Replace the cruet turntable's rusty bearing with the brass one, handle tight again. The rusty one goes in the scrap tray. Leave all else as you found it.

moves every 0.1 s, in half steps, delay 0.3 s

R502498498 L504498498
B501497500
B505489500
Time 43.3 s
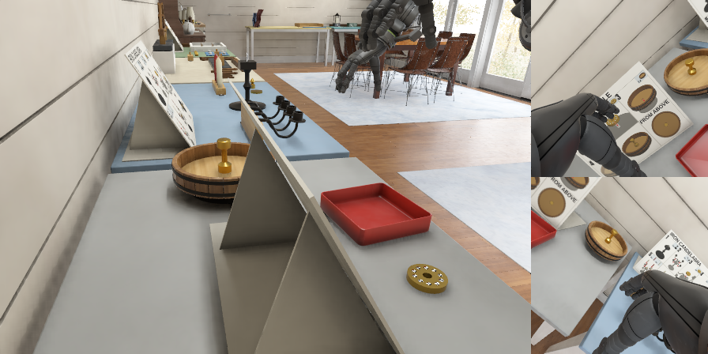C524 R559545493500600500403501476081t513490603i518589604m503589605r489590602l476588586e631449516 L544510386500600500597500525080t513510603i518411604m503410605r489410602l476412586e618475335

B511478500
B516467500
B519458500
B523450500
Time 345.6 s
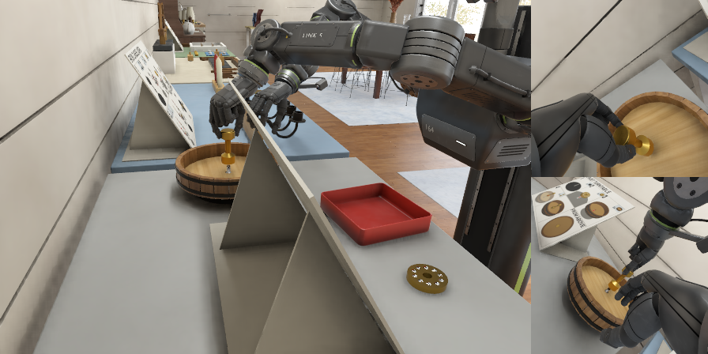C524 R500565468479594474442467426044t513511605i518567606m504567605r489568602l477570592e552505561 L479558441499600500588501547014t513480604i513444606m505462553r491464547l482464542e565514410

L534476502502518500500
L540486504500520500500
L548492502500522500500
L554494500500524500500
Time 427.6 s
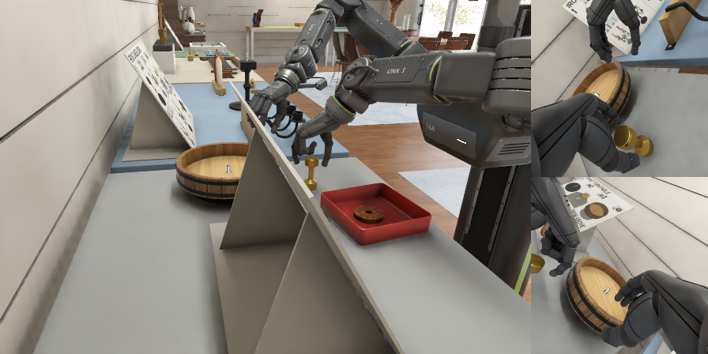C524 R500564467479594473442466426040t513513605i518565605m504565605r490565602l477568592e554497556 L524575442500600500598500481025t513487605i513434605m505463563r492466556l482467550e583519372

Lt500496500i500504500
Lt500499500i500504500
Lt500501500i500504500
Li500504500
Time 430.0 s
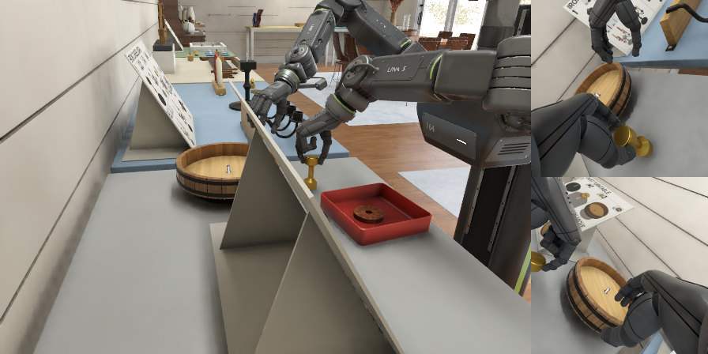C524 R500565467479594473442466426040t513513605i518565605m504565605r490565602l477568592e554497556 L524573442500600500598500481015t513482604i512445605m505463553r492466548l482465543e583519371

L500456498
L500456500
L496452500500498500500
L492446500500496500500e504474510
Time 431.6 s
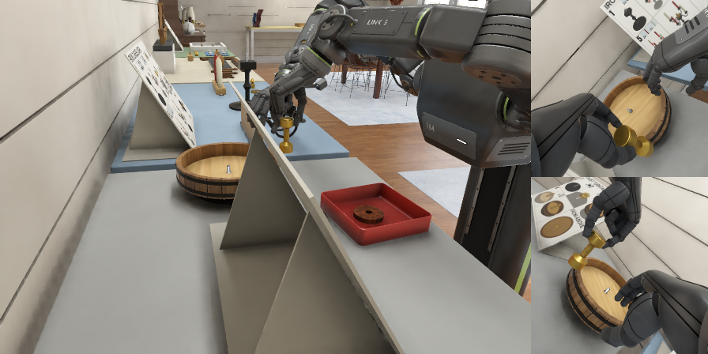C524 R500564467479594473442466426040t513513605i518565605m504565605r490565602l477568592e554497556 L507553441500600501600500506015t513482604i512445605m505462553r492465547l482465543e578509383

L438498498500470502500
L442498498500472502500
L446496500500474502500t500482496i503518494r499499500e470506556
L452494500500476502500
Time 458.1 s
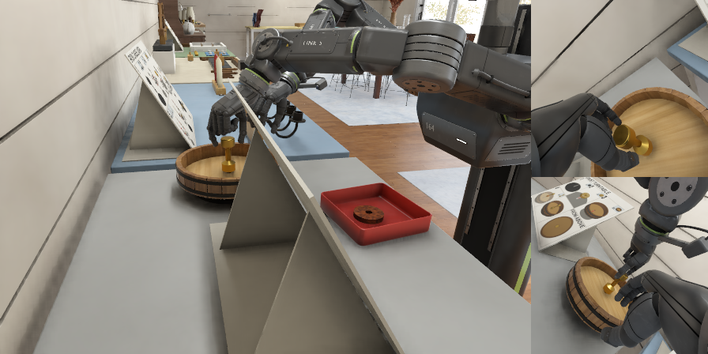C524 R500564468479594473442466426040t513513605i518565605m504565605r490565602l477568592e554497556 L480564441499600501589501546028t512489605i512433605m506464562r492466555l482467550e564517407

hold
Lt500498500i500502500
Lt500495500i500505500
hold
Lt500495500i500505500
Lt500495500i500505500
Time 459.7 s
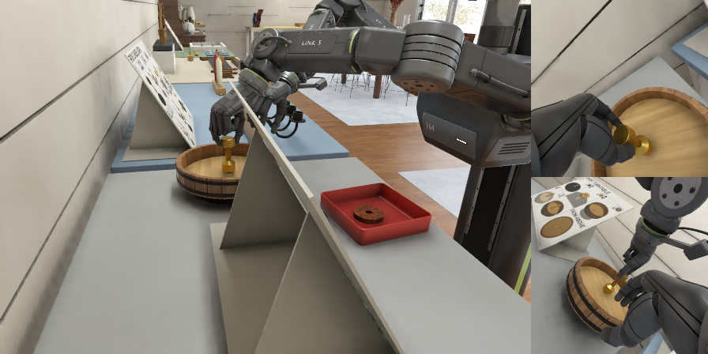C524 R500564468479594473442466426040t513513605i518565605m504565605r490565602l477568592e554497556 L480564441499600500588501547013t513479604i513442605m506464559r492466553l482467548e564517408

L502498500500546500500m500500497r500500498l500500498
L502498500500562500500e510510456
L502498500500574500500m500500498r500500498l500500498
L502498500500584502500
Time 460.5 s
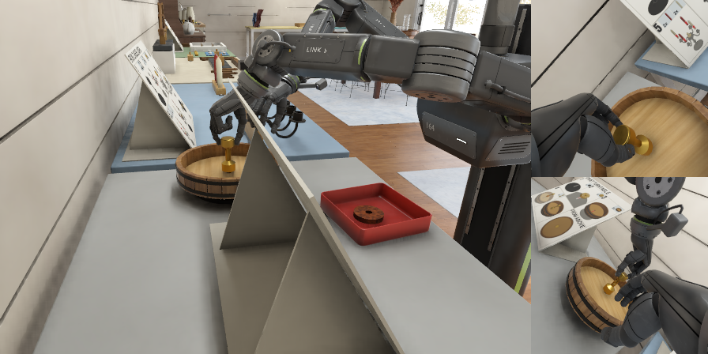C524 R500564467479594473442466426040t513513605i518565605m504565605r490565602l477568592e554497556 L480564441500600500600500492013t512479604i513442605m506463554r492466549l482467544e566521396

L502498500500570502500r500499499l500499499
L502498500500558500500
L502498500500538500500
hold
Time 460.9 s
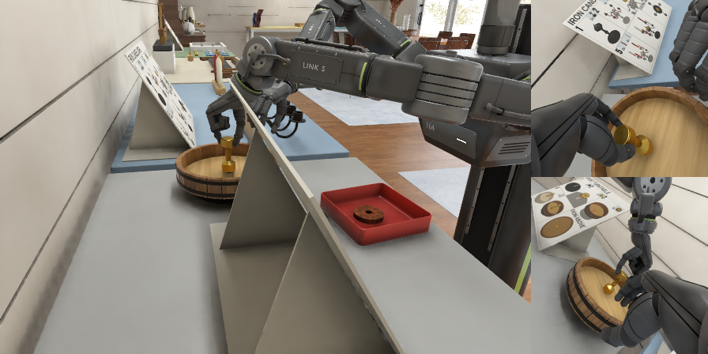C524 R500564467479594473442466426040t513513605i518565605m504565605r490565602l477568592e554497556 L480564441500600500583501445014t513479605i513443605m506463553r491465548l482466543e565528394

L504498500500508502500
hold
hold
hold
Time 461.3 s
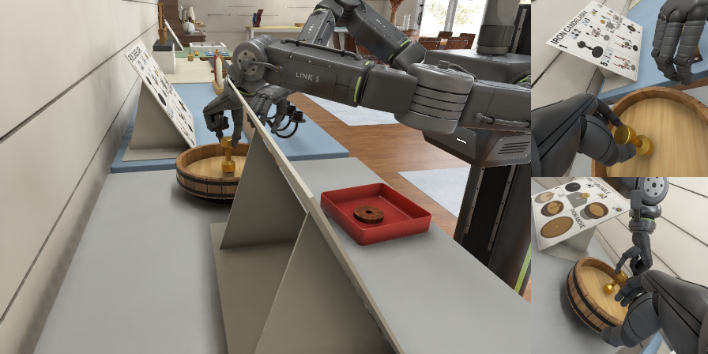C524 R500564468479594473442466426040t513513605i518565605m504565605r490565602l477568592e554497556 L480564441499600501576501435014t514479605i513443605m506463553r492465547l482465543e564530396

Lt500489498i501510498r500499500
Lt500499500i500501500r500500499
Lt500501500i500499500r500501500
L502500500t500501500i500499500r500501500
Lt500502500i500498500
Lt500502500i500498500r500499500
Lt500509500i500492500m500501503r500500503l500501502
Lt499507500i500493500m500500505r500501503l500501504
Lm500500505r500501505l500501504
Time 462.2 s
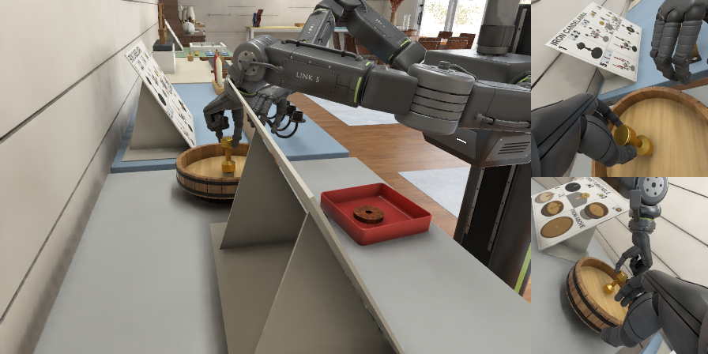C524 R500564468479594473442466426040t513513605i518565605m504565605r490565602l477568592e554497556 L480564441499600501576501434019t514482605i513439605m506463553r492465547l482465543e564531396

Lm499500505
Lm499500504r500500503
Lm500500503r500500503l500500501
Lm500500502r500500502l500500501
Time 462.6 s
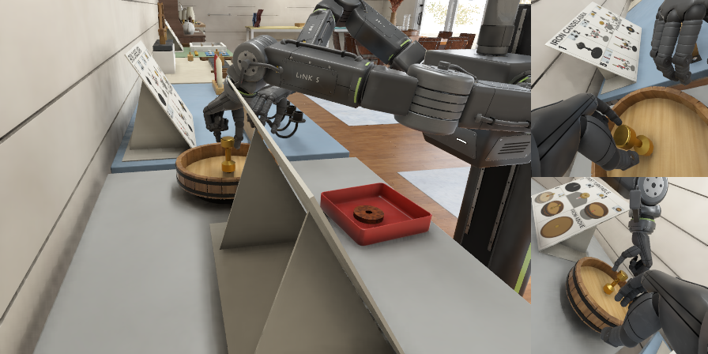C524 R500564468479594473442466426040t513513605i518565605m504565605r490565602l477568592e554497556 L480564441499600501575501434028t513489605i513433605m506463558r492466552l482467547e564531396

Lr500500502l501500502
L504498500500494500500e500490502
L504498500500480500500
L504496500500462500500
L504496500500446500500
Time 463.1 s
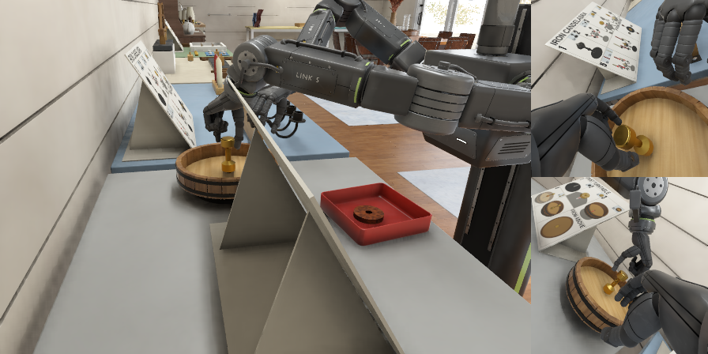C524 R500564468479594473442466426040t513513605i518565605m504565605r490565602l477568592e554497556 L480564441499600501576501435029t513489605i513433605m505463562r492466555l482467549e564530396

L504498500502432500500
L504498500502422500500
L502498500502414500500
L502498500500410500500e496456540
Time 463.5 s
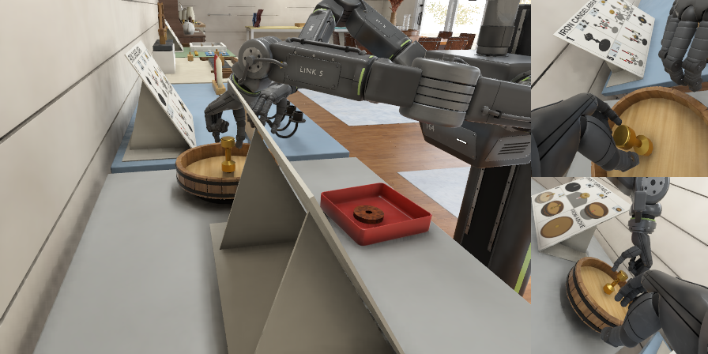C524 R500564468479594473442466426040t513513605i518565605m504565605r490565602l477568592e554497556 L480564441499600500588501453029t513489605i513433605m505463562r492466556l483467549e566526394

L500498500500410502500
L502498500500414502500
L502498500500424502500
L502498500500436500500
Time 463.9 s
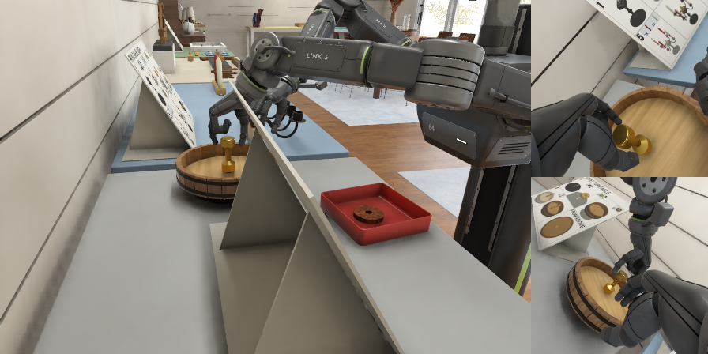C524 R500564468479594473442466426040t513513605i518565605m504565605r490565602l477568592e554497556 L480564441500600501600500498029t513489605i513433605m505463562r492466556l483467549e566519398

L502498500498452500500
L504498502498472500500
hold
hold
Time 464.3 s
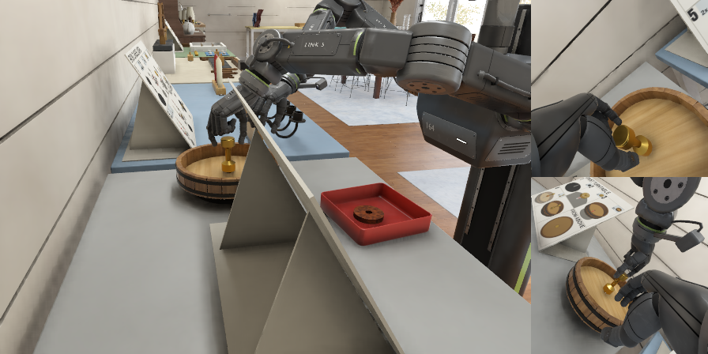C524 R500564468479594473442466426040t513513605i518565605m504565605r490565602l477568592e554497556 L479564441499600501591500542029t513489605i513433605m505463562r492466556l483467549e564517406

hold
L502498498
Lt500498500i500502500
Lt500495500i500505500
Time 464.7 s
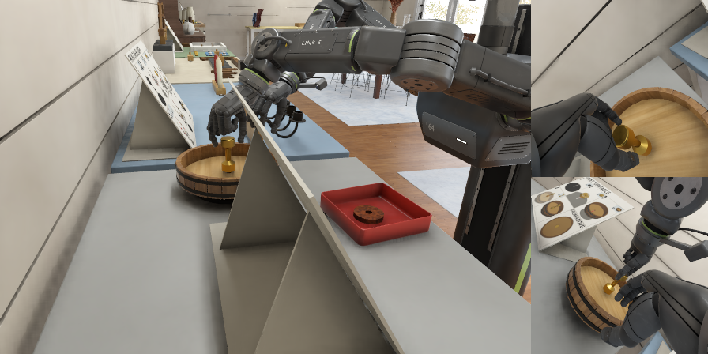C524 R500564468479594473442466426040t513513605i518565605m504565605r490565602l477568592e554497556 L480564441499600500588501547029t513489605i513433605m505463562r492466556l483467549e564517408

hold
Lt500495500i500505500
Lt500495500i500505500
Lt500495500i500505500
Lt500495500i500505500
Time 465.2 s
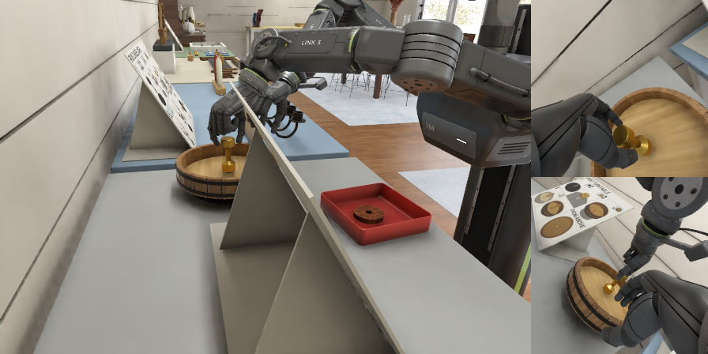C524 R500564468479594473442466426040t513513605i518565605m504565605r490565602l477568592e554497556 L479564441499600500588501547022t513485605i513438605m505463562r492466556l483467549e564517408

Lt500495500i500501500
Lt500497499i500503499
L504500498500512500500t500491498i501510498m500500499r500500499
L502500498500528500500t501485495i502517495m500500497r500500497l500500498
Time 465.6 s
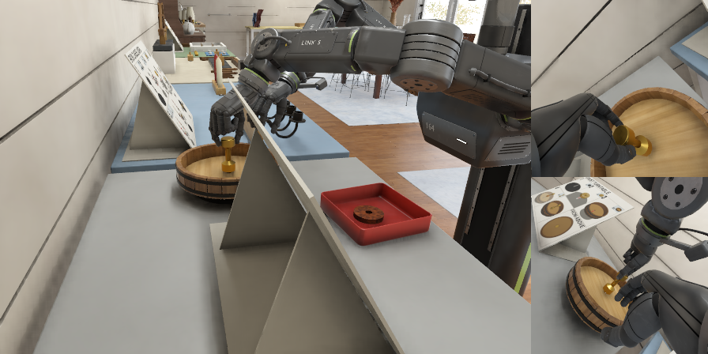C524 R500564468479594473442466426040t513513605i518565605m504565605r490565602l477568592e554497556 L479564441499600500588501547015t513480605i513440606m505463562r492466556l483467549e564517408

L502500498500546500500t501482494i502519494e510502462
L504498498502562500500i503519494m500500497l500500498
L504498498502574500500m500500497r500500498l500500498
L502498498502584500500t500482495r500500498
L502496496500588502500m500500497r500500498l500500498
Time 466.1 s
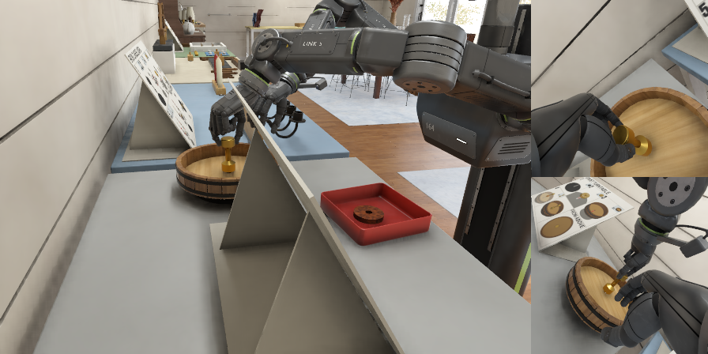C524 R500564468479594473442466426040t513513605i518565605m504565605r490565602l477568592e554497556 L480564441500600500596500527013t514479604i512442605m505463559r492466553l482467547e565517403

L502496498500590502500
L502496498500586502500m500500498r500500498l500499498
L502498498502580502500t501482495m500500498r500500498
L502498498502570502500
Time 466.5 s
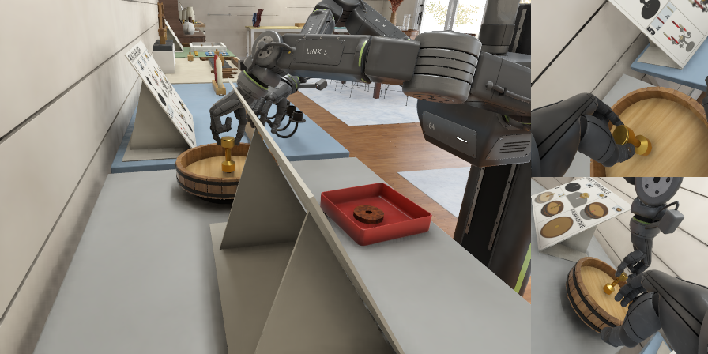C524 R500564468479594473442466426040t513513605i518565605m504565605r490565602l477568592e554497556 L480564441500600500599500486013t513479604i514442605m505463556r492466551l482467546e566522395

L502498498502558500500
L504498498502538500500m500499499r500499499l500499499
hold
L502498500500508500500
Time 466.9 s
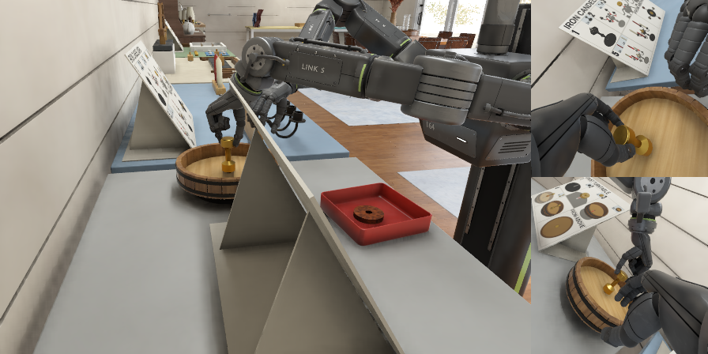C524 R500564468479594473442466426040t513513605i518565605m504565605r490565602l477568592e554497556 L480564441499600500583501445013t514479604i514443605m505463554r492466549l482466544e565529395

hold
Lr499499499
hold
Lt500489498i500510498
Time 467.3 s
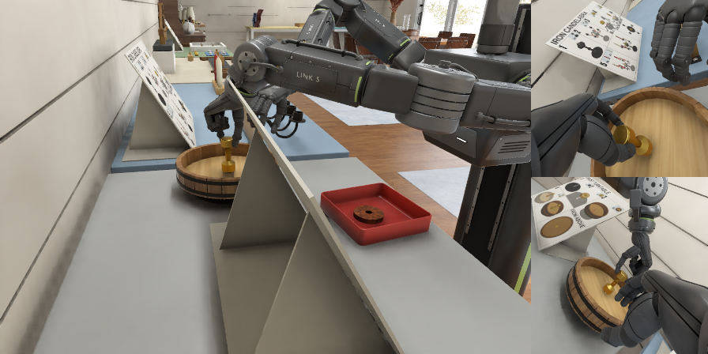C524 R500564468479594473442466426040t513513605i518565605m504565605r490565602l477568592e554497556 L480564441500600501576501435014t514479604i514443605m505462553r492466548l482465543e564530396

Lt500499500i500501500r501501501
L504498498t500501500i500499500
Lt500501500i501499500
Lt500502500i501498500
Lt500502500i500498500
Lt499508500i499492500m500501503r500500502l500501501
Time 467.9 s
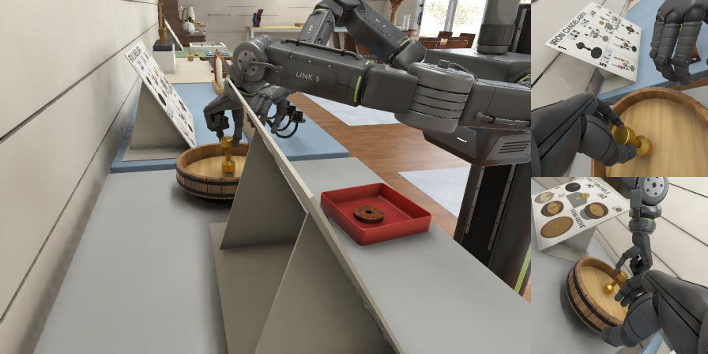C524 R500565468479594473442466426040t513513605i518565605m504565605r490565602l477568592e554497556 L480564441500600501576501435018t514482605i514440606m505462553r492466548l482465543e564530396

Lm500501506r499500503l500502504
L502498500i499495500m500502506l500501503
Lm500500505r499499504l501502503
Lm500500504l501501503
hold
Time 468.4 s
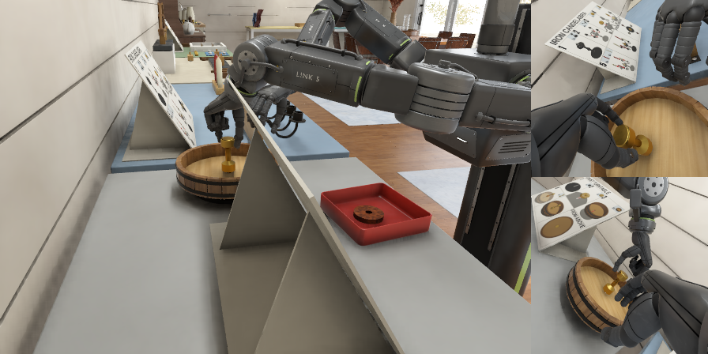C524 R500564468479594473442466426040t513513605i518565605m504565605r490565602l477568592e554497556 L480564441500600501576501435028t513489605i513433606m505464558r492466551l482466546e564530396

Lr500500501
Ll500500501
L500498500500494500500r500501501l500500501e500492504
L500498498500480500500
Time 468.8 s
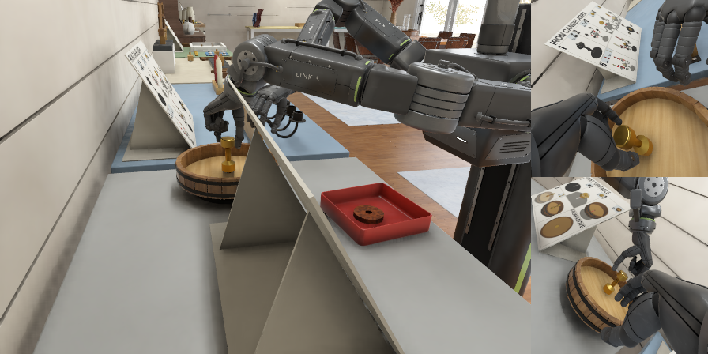C524 R500564468479594473442466426040t513513605i518565605m504565605r490565602l477568592e554497556 L480564441500600501576501435029t513489605i513433606m505464562r491465554l483467549e564530396

L502498498500462500500
L502500498500446502500
L504500500500432502500
L504498500500422500500e508456510
L504498502502414500500
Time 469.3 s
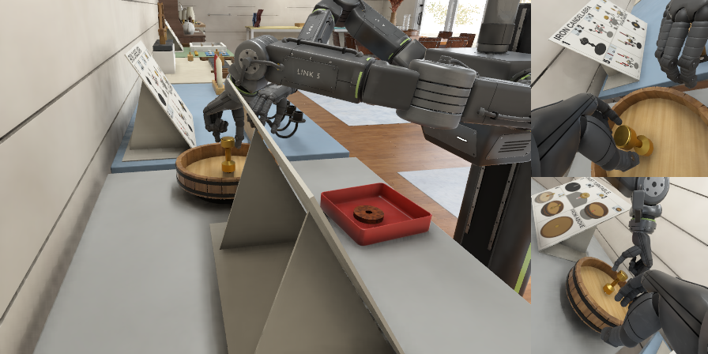C524 R500565468479594473442466426040t513513605i518565605m504565605r490565602l477568592e553497556 L479564441500600500583500445029t513489605i513433606m505464562r491466555l482467550e565527394

L502496502502410500500
L502496500500410502500
L502496500500414502500
L502498500498424502500e488482562
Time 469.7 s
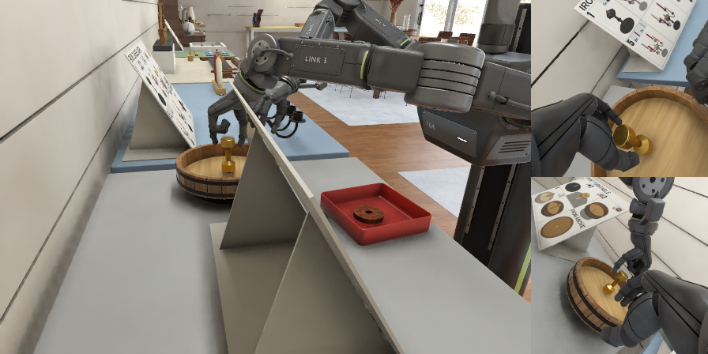C524 R500564468479594473442466426040t513513605i518565605m504565605r490565602l477568592e554497556 L480564441500600501599500486029t513489605i513433606m505464562r491466555l482467550e566520397

L500498500500436502500
L502498500500452500500
L502498498500470500500
hold
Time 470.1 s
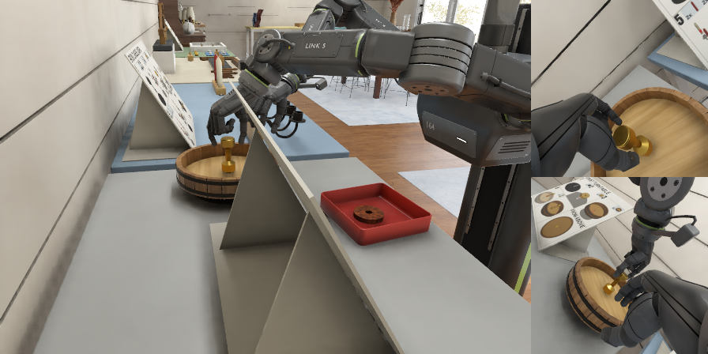C524 R500565468479594473442466426040t513513605i518565605m504565605r490565602l477568592e554497556 L479564441499600500593501536029t513489605i513433606m505464562r491466555l482467550e564516405

hold
hold
hold
Lt500495500i500505500
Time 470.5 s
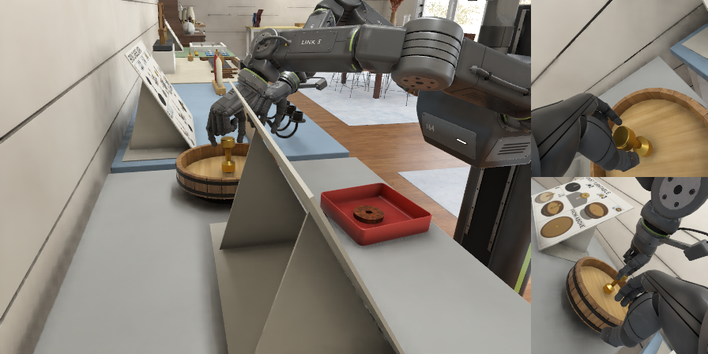C524 R500564468479594473442466426040t513513605i518565605m504565605r490565602l477568592e554497556 L479564441499600500588501548029t513489605i513433606m505464562r491466555l482467550e564516409

hold
Lt500495500i500505500
Lt500495500i500506500
Lt499495500i499506500
Lt499495500i499506500
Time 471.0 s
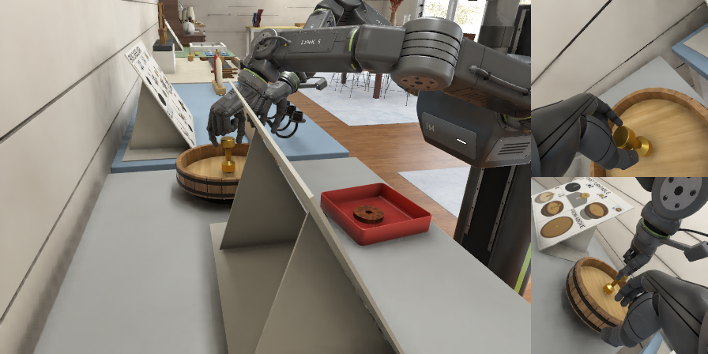C524 R500564468479594473442466426040t513513605i518565605m504565605r490565602l477568592e554497556 L479564441499600500588501548023t513486605i513437606m505464562r491466555l482467550e564516409

Lt500499500i500507500
Lt500496499i501505499
Lt501489497i502511496m500500499r500500499l500500499
Lt501481495i502517494m500500497r500500497l500500498
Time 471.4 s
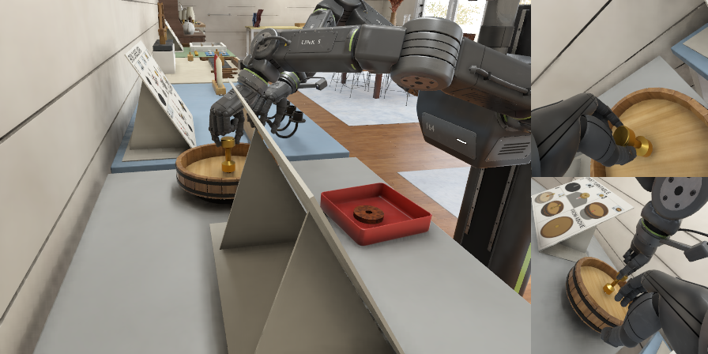C524 R500564468479594473442466426040t513513605i518565605m504565605r490565602l477568592e554497556 L479564441499600500588501548016t513482605i512442606m505464562r491466555l482467550e564516409

L504498500500508500500t501480495i502518494
L504498500500520500500i503518494m500500497l501500498
L504498498500538500500m500500497r500500498l501499498
L504498498500554500500r500500498
L504498498500568500500m500500497r500500498l500500498e510512450
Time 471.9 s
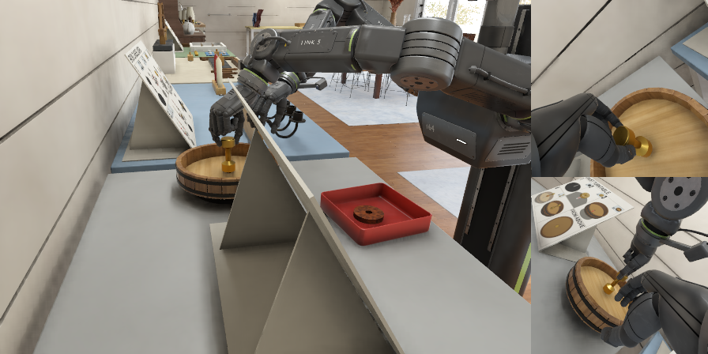C524 R500564468479594473442466426040t513513605i518565605m504565605r490565602l477568592e554497556 L479564441499600500590501544014t513480605i512444605m505464559r491466552l482467548e564516408

L502498498500580500500
L502498498500586502500m500500498r500500498l500500498
L502498498502590502500
L502498496502588502500m500499498r500499498
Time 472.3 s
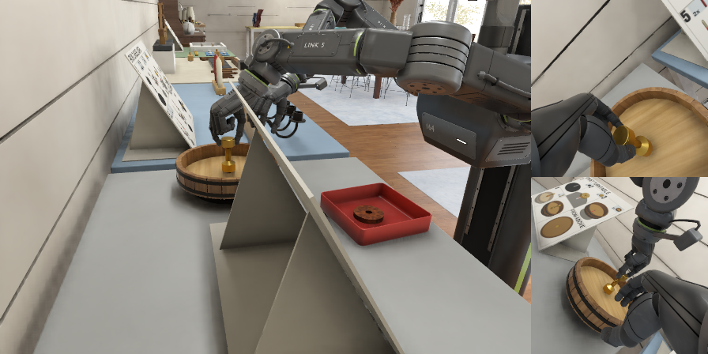C524 R500564468479594473442466426040t513513605i518565605m504565605r490565602l477568592e554497556 L479564441500600500599500517014t513480605i513444605m505463556r491466550l482467545e565518400

L500498496502584502500
L500498498500576502500
L500498498500564502500
L500498498502548502500
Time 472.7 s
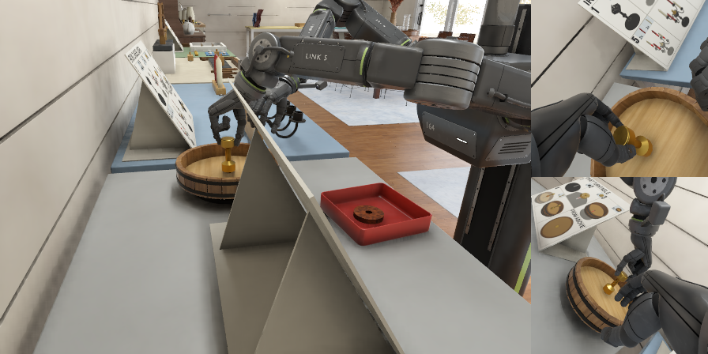C524 R500564468479594473442466426040t513513605i518565605m504565605r490565602l477568592e554497556 L479564441500600500595500468014t514480605i513444605m505463554r492466548l482467544e566525394

L502498498502530500500
hold
Lt497481494r500499499l500499499
hold
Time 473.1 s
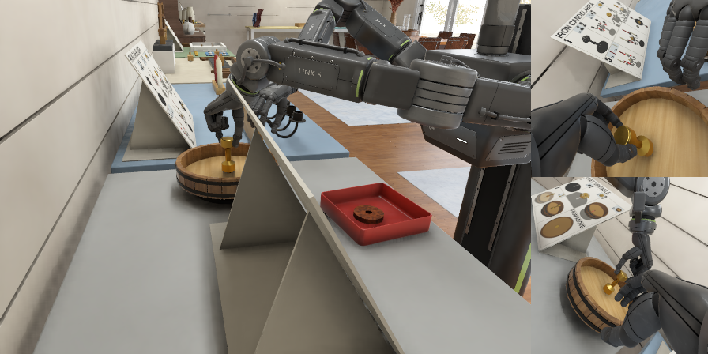C524 R500564468479594473442466426040t513513605i518565605m504565605r490565602l477568592e554497556 L479564441499600501578501438015t515481605i513444605m505462553r492465548l482467544e564530396

hold
Lt498485496i502515496l500499500
Lt500494499i501506499l500500501
Lt501500500i500499500
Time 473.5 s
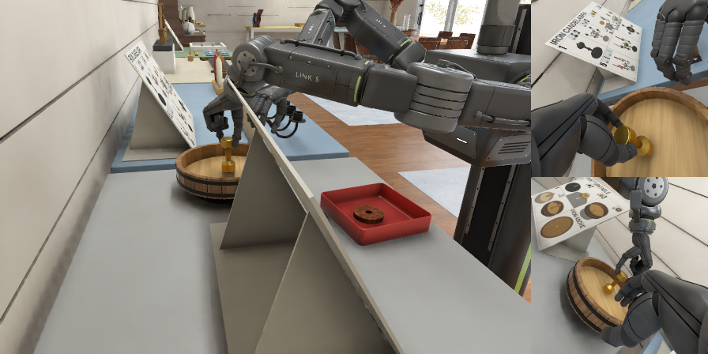C524 R500564468479594473442466426040t513513605i518565605m504565605r490565602l477568592e554497556 L479564441500600501576501435015t515481605i513444605m505462553r492465547l482466543e564530396

Lt500501500i500499500l500501500
Lt500502500i500498500
Lt499502500i500498500
Lt499504500i500495500m500500501r500501501l501500501
Lt499507500i500491500m500501504r500501504l501501503
Lt498505500m500500505r500501503
Lm500500505r500501505l500501504
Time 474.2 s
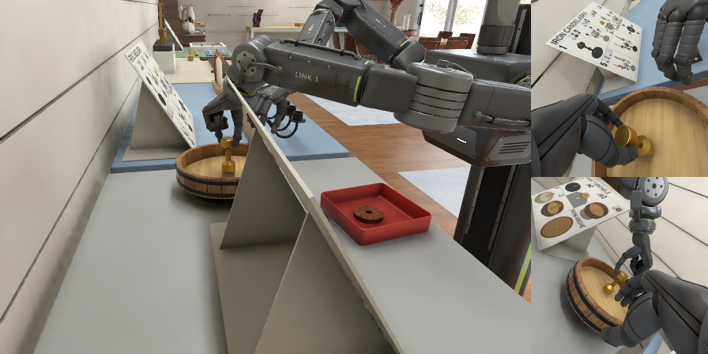C524 R500564468479594473442466426040t513513605i518565605m504565605r490565602l477568592e554497556 L479564441500600501576501435021t515484605i513440606m505462553r492465547l482466543e564530396

Lm500500505l500500503
Lr500500504
Lm500500503r500500502l500500501
Ll500500502
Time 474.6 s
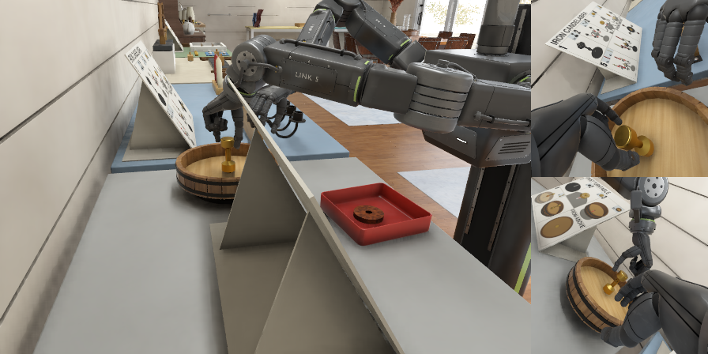C524 R500564468479594473442466426040t513513605i518565605m504565605r490565602l477568592e554497556 L479564441500600501576501435029t513489605i513432606m505463559r492466553l482467548e564530396

L504498498500498500500m500500501r500500501
L504498498500486500500e504488496
L504498498500472500500
L504498498500454500500
L504498498500438500500
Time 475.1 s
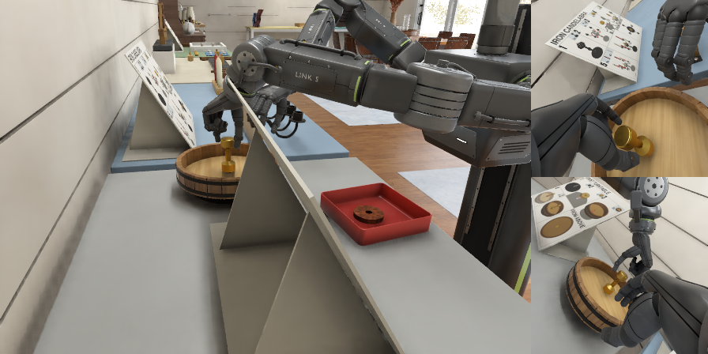C524 R500564468479594473442466426040t513513605i518565605m504565605r490565602l477568592e554497556 L479564441500600501576501435029t513490605i513432606m505463562r492466555l482467550e564530396

L504498498500426500500
L504498502500418500500
L502500502500412502500e500454534
L502500502500410502500
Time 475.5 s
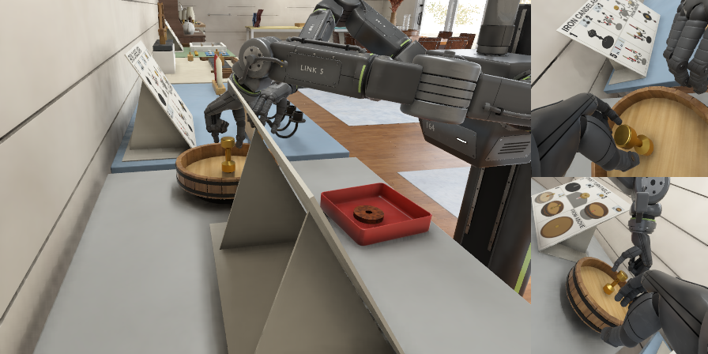C524 R500564468479594473442466426040t513513605i518565605m504565605r490565602l477568592e554497556 L479564441500600500593500463029t513490605i513432606m505463562r492466556l482467550e566524394

L502498500500412502500
L504496500500418500500
L504496500500430500500
L504498500500442500500
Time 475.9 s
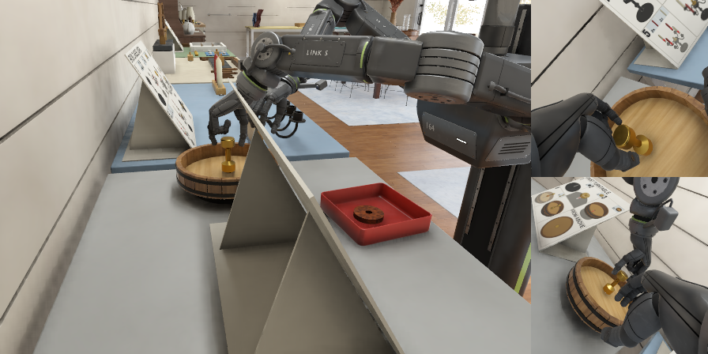C524 R500565468479594473442466426040t513513605i518565605m504565605r490565602l477568592e554497556 L480564441500600500600500505029t513490605i513432606m505463562r492466556l482467550e566518400

L504498500500462502500
L504498500
hold
hold
